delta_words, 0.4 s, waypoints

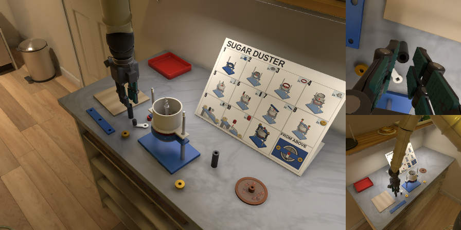R -159 591 780, 0 100 0, 77 0 64, 23. Base. Camera 680, 0 65 76, 100 0 0

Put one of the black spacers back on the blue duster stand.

R right 1 down 40 near 1 tipaway 0 open 21 B500500500
